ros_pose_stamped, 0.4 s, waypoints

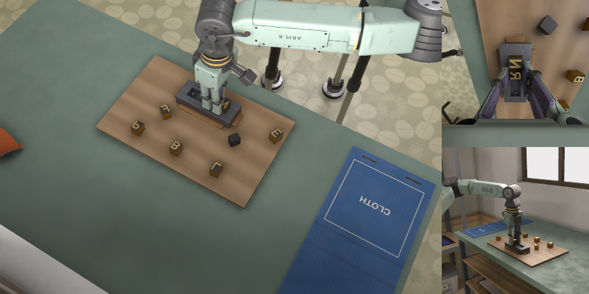R 584 -255 56, 0 0 -100, 94 -34 0, 23. Camera 1175 -147 926, -48 -8 -88, -18 98 1
pose: {position: {x: 0.5841, y: -0.2553, z: 0.0563}, orientation: {x: 0.820, y: 0.573, z: 0.001, w: 0.001}}
gripper: {position: 0.0234}

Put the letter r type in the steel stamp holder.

pose: {position: {x: 0.5841, y: -0.2550, z: 0.0562}, orientation: {x: 0.820, y: 0.573, z: 0.000, w: 0.002}}
gripper: {position: 0.0376}
